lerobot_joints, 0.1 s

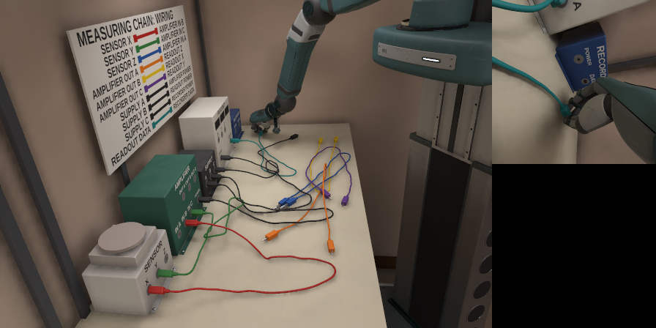R joints 77 95 61 -33 -41, 202 -673 17, -29 -49 -82, 69 -70 17, 6, tips 15 38 123, 24 59 125, 6 59 124. Torso joints 848. Base. Camera 711 651 567, -28 -86 -44, -93 35 -9
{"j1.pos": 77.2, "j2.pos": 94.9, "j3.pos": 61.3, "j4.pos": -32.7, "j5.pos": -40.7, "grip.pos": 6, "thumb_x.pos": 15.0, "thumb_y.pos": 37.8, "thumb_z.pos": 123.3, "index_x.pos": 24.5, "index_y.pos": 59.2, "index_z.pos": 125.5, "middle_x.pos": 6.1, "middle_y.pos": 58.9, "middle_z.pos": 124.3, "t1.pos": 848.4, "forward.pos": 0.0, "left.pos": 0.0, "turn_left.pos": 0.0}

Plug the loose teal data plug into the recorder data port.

{"j1.pos": 78.2, "j2.pos": 93.7, "j3.pos": 64.4, "j4.pos": -34.1, "j5.pos": -40.7, "grip.pos": 0, "thumb_x.pos": 17.8, "thumb_y.pos": 57.5, "thumb_z.pos": 115.5, "index_x.pos": 21.6, "index_y.pos": 45.3, "index_z.pos": 120.3, "middle_x.pos": 5.5, "middle_y.pos": 50.4, "middle_z.pos": 120.2, "t1.pos": 848.2, "forward.pos": 0.0, "left.pos": 0.0, "turn_left.pos": 0.0}
